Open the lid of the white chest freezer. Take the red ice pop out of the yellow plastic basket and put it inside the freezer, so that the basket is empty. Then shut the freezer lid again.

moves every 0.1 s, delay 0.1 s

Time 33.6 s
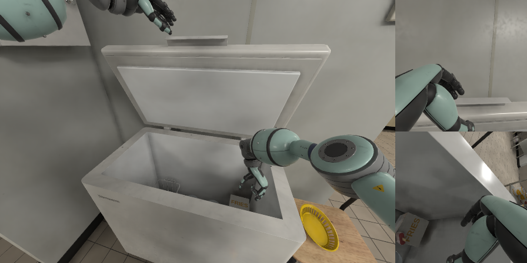C532 R557639349461591486580526446040t515509624i515584626m506543574r490540566e572549295 L479488391575560528493550414052t515487625i521420626m504420625r487419621e393504294

R499445499e503490499 L516509533
R498445499 L516511520
R498448498 L517512509
R497455498 L517511503
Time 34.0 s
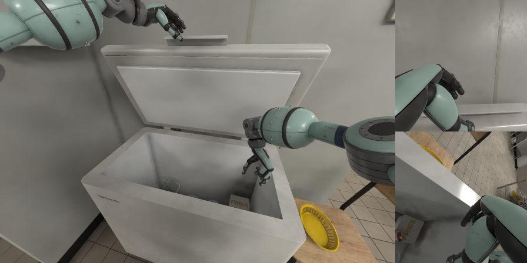C532 R557616350461591486580526446040t515509624i515584626m506543574r490540566e579538293 L485493407575559528493550414052t515487625i521420626m504420625r487419621e404506304

R498467498 L514511502501500500500
R499482498 L509507501
hold
R500499497
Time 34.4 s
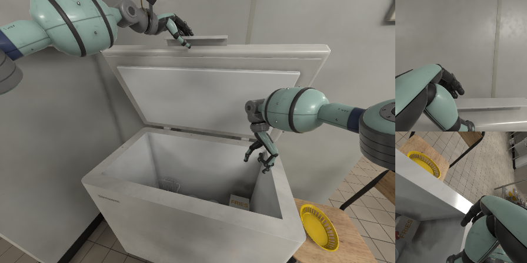C532 R556601350461591486580526446040t515509624i515584626m506543574r490540566e579531292 L492498409575559529493551414052t515487625i521420626m504420625r487419621e408507307

hold
hold
hold
hold
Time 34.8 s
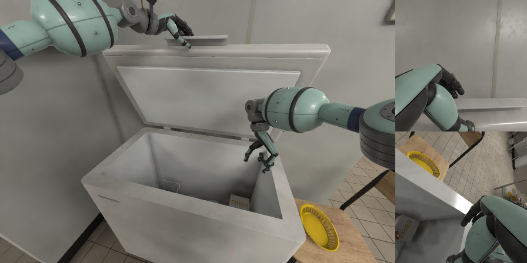C532 R556601350461591485580526446040t515509624i515584626m506543574r490540566e579531292 L492497409575559529493551414052t515487625i521420626m504420625r487419621e408507307

L500498497
hold
hold
hold
R510498493502499498500 L500499495t500496500i500504500m500503501r500503500
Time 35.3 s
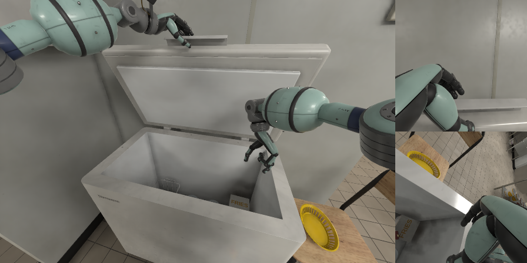C532 R556601350461591485580526446040t515509624i515584626m506543574r490540566e579531292 L492497409575559529493551414052t515487625i521420626m504420625r487419621e408507307

R521497488504498497500 Lt500493500i500507500m500507501r500507500
R532495482506498496500 L500499494t500490500i500510500m500510500r500510500
R539494478507497494500 L500499494501500500500t500489500i500511500m500511500r500511500
R543494476508497493500 L499500494t500489500i500511500m500511500r500511500
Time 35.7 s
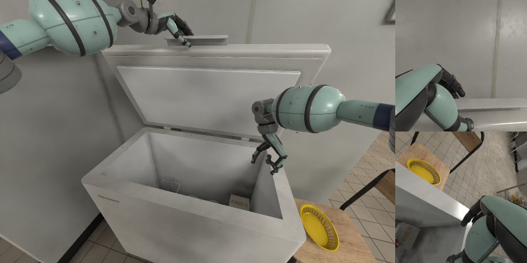C532 R564600346465593489583525450040t515509624i515584626m506543574r490540566e588526287 L492497409575559529493551414039t515481625i521427626m504427626r487426621e407507307

R545495476508497493500e530488478 Lt500488500i500511500m500511500r500511500
R545495477508497494500e528491478 L499501495t500497499i500504499m500502499r500501500
R544495478507496493500e530502477 L499503492501500500500t501489495i499509496m501504496r501504499
R543494477507496493500e530506476 L497506482503500500500t502481491i499513494m501506496r501506498e496501498
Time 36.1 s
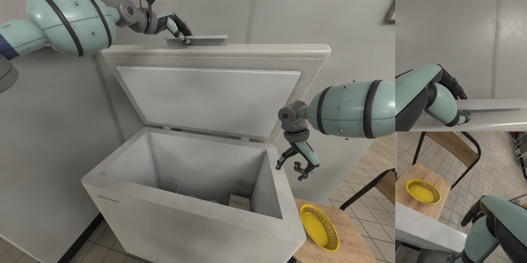C532 R584599337474597500587523457040t515509624i515584626m506543574r490540566e605518274 L491497408576558529493552415018t515468625i521435627m504435627r487434622e406507306

R540494477507497494500e528508476 L494510473504500499500t503474488i499519493m501510496r501507498e488498491
R528495482506498495500e519510484 L493509472504500499500t504476488i499521492m500511496r500507498e489499492
R516497488503499496500e510511494 L494508476t505474488i499523492m500513496r500507498e494501496
R511497492502499498500 L496507480502501500500e497501499
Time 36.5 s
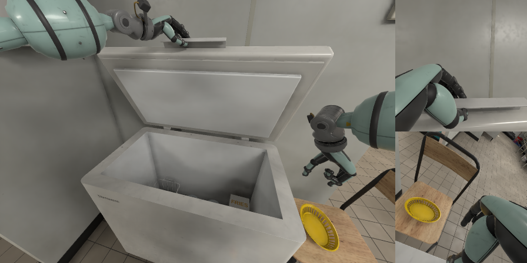C532 R601597329483598509591519463040t515509624i515584626m506543574r490540566e619519261 L489500401576556533493557418013t514462621i521435625m504435625r488434622e399504300

R510498493502499498500 L497507481502501500500t506473487i499523492e498501499
R511498492502499498500 L497507480501500500500e499498498
R511497492502499498500 L499510478501501500500e498504502
R511497492502500498500 L500511479e491523511
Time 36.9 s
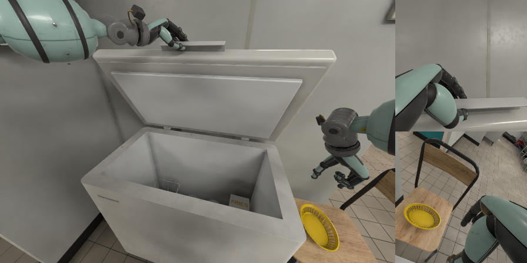C532 R606596327486598511592517465040t515509624i515584626m506543574r490540566e622519256 L488503395577554534493560420012t514463622i521436625m504436625r487435622e395501294

R513498491502499498500 L496511479502500499500e485539515
R519497488504498497500 L494514474504500498500e482543511
R524496484505498496500e514515484 L492517469504500499500e482540505
R527494482505498496500e515517482 L491520465505501499500e483535500
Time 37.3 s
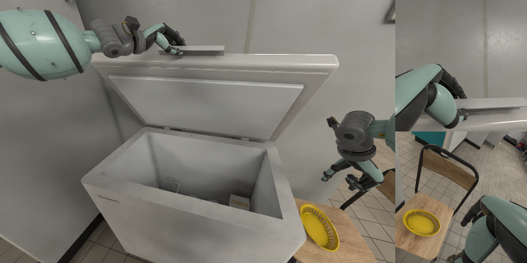C532 R613596324489598515593516468040t515509624i515584626m506543574r490540566e626520249 L486507388578551537494565424012t514463622i521436625m504436625r487435622e386515295

R533496480506498495500e515514477 L489527461506502498500
R537495480507497494500e515518472 L488532457508502498500t508472486
R532495482506498495500e512518476 L487536455508501499500
R525496485504498496500 L487536456508501499500
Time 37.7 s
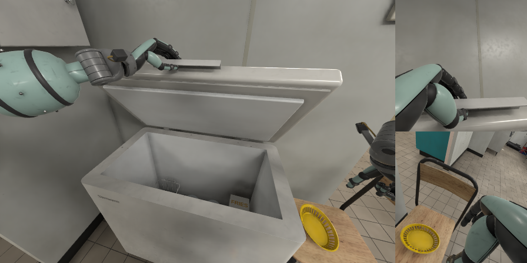C532 R628594317495597524595512473040t515509624i515584626m506543574r490540566e635527234 L482517374579544542495574432012t514463622i521436625m504436625r487435622e375534290

R514496492502499497500 L489533461507502498500
L490531466506502498500
L491531468506502499500
L492532469506501500500
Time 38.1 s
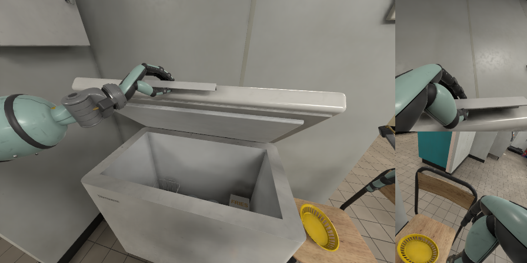C532 R635593314498596527596509475040t515509624i515584626m506543574r490540566e638530227 L478530358581536547497582443013t514464622i521436625m504436625r487435622e367546279

L492533469506501500500
L492536470506502499500
L492539469506502499500
L492543468507501499500
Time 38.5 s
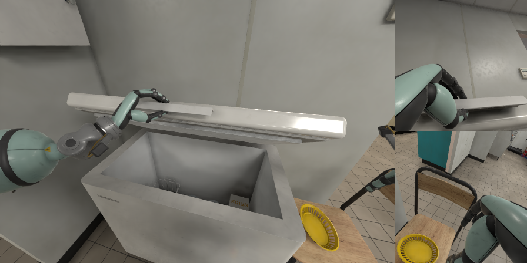C532 R635593314498596527596509474040t515509624i515584626m506543574r490540566e638530227 L475544347582528551498588453013t514464622i521436625m504436625r487435622e363548269

L492547469508501499500t509471485
L493551471508502500500
L493553473508502500500
R500499498 L494555475508502500500
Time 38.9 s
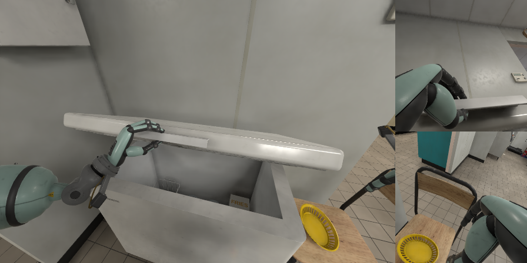C532 R635593314498596527596509474040t515509624i515584626m506543574r490540566e638530228 L472563335582519553500594467013t513464622i521437625m504436625r487436622e362550267

L495557477508501500500t510470485m500510496
L496558479508501500500
L497559481508501500500
L498560484508501500500
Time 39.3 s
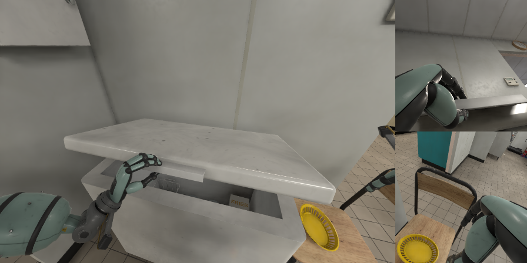C532 R635593314498596527596509474040t515509624i515584626m506543574r490540566e638530228 L469585326583508555502598482013t514465623i521437625m504436625r487436621e366560274

L499560487508501500500e525540525
L500556489507501500500e527539523
L501548492506501500500
L501539494505500501500
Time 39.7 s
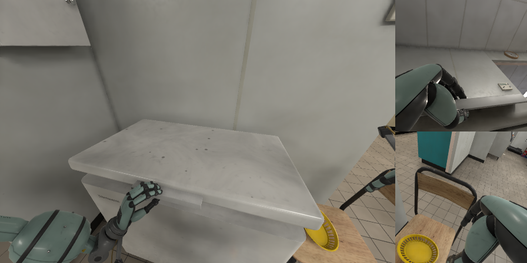C532 R635593314499596527596509474040t515509624i515584626m506543574r490540566e638530228 L468609321584498555505600497013t514465623i521437625m504437625r487436621e375576283

L501529495503500501500t511469484i499520492r500504499
L502520496501500501500
L502509497m501507497
Lt511466483m500507498
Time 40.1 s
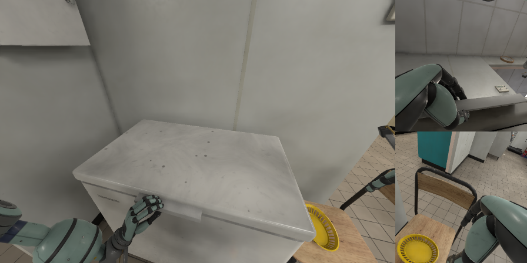C532 R635593314499596527596509474040t515509624i515584626m506543574r490540566e638530227 L468622320584493554506600504014t514467623i521438625m504438624r487437621e381586286

hold
hold
hold
hold
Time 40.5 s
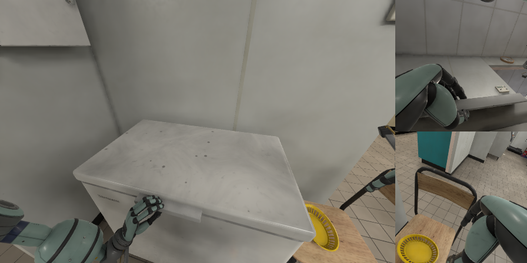C532 R635593314499596527596509474040t515509624i515584626m506543574r490540566e638530228 L468623320584493554505600505014t514466623i521438625m503437624r487437621e382586286

hold
R500500498
hold
hold
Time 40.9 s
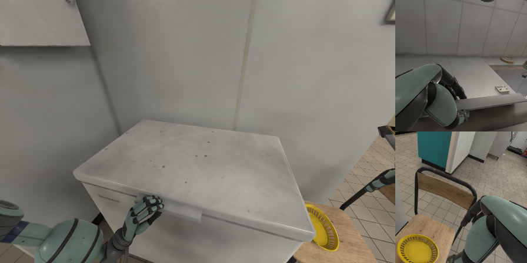C532 R635593314499596527596509474040t515509624i515584626m506543574r490540566e638530228 L468623320584493554505600505014t514466623i521438625m503437624r487437621e382586286

L500502496t510470486i499518493r500503499
Lt505486495i499508497m500503499r500501500
L499501496t500501500i499500500m500501500r500501500
L498501495i499500500m500499500r500499500
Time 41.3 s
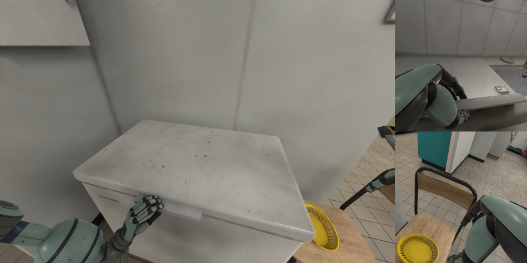C532 R635593314499596527596509474040t515509624i515584626m506543574r490540566e638530228 L468623320584493554505600505015t514466623i522437625m503437625r487436621e381586286

L497501496i501500500
R500499498 L496502496t501499500i501500500r500499500
L490501491t501500499i501499499m500499499r500499500
L482501486t501505499i500496499m500495499r500495499
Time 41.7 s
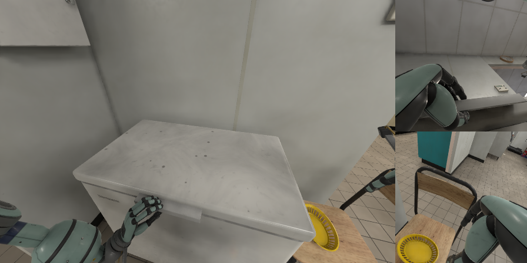C532 R635593314498596527596509474040t515509624i515584626m506543574r490540566e638530228 L467623319584494554505600503020t513470623i522434625m503434625r487434622e381586285

L474501480t502510500i499491500m501490499r501493499
L468501475t501514501i499488501m501487500r501487499
L467502473t501513502i499488501m501489501r500488500
L468501474t500510501i500491500m500492501r500491501
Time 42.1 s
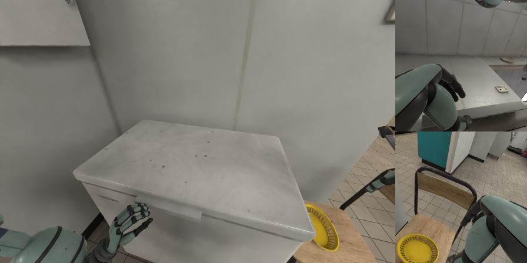C532 R635593314499596527596509474040t515509624i515584626m506543574r490540566e638530228 L456624311584495554504600503039t515479623i521426625m504424624r488426621e376582281

L474501479i500495500m500497501
L481501485m500499500
L490501491
hold
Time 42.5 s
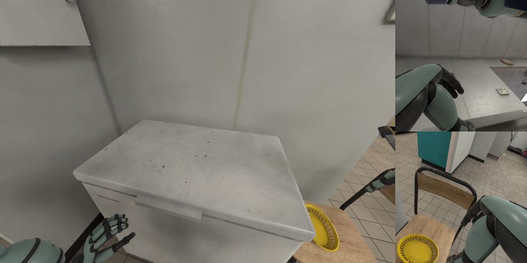C532 R635593314499596527596509474040t515509624i515584626m506543574r490540566e638530228 L445624302584495554504600503057t515489624i521417625m504417626r488417622e372579276

hold
hold
hold
hold
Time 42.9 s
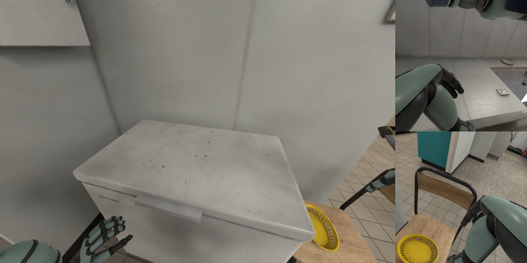C532 R635593314499596527596509474040t515509624i515584626m506543574r490540566e638530228 L444624301584495554504600503057t515489624i521417625m504417625r488417622e372579276

L500500500
hold
hold
hold
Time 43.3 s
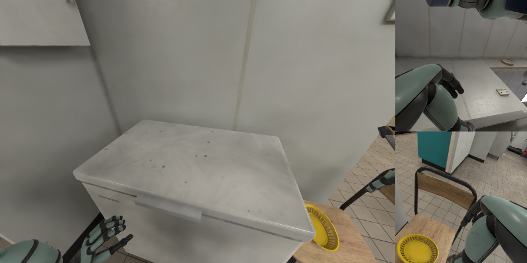C532 R635593314499596527596509474040t515509624i515584626m506543574r490540566e638530228 L444625302584495554504600503057t515489624i521417625m504417625r488417622e372579276

hold
hold
hold
hold
